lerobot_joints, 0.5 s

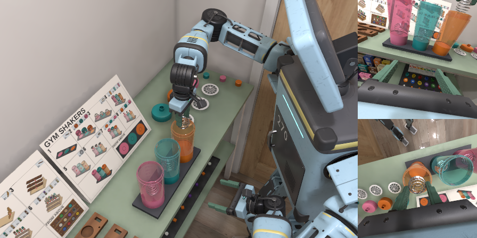R joints 111 44 -97 113 -81 89 104, 402 -191 236, -1 0 -100, 59 81 -1, 43. L joints 67 33 -126 131 -41 -77 -78, 299 31 61, 78 -54 -31, -57 -82 0, 96. Torso joints 515. Base. Camera 500 602 1106, -7 -67 -74, -99 11 0
{"right_j1.pos": 110.6, "right_j2.pos": 44.4, "right_j3.pos": -96.9, "right_j4.pos": 112.8, "right_j5.pos": -80.9, "right_j6.pos": 88.5, "right_j7.pos": 104.1, "right_grip.pos": 39, "left_j1.pos": 66.6, "left_j2.pos": 33.0, "left_j3.pos": -125.6, "left_j4.pos": 131.3, "left_j5.pos": -41.5, "left_j6.pos": -76.9, "left_j7.pos": -78.2, "left_grip.pos": 87, "t1.pos": 514.7, "forward.pos": 0.0, "left.pos": 0.0, "turn_left.pos": 0.0}

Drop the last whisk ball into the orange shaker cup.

{"right_j1.pos": 104.0, "right_j2.pos": 44.4, "right_j3.pos": -100.7, "right_j4.pos": 113.4, "right_j5.pos": -88.6, "right_j6.pos": 82.4, "right_j7.pos": 104.9, "right_grip.pos": 38, "left_j1.pos": 66.6, "left_j2.pos": 33.0, "left_j3.pos": -125.6, "left_j4.pos": 131.3, "left_j5.pos": -41.5, "left_j6.pos": -76.9, "left_j7.pos": -78.2, "left_grip.pos": 87, "t1.pos": 514.5, "forward.pos": 0.0, "left.pos": 0.0, "turn_left.pos": 0.0}
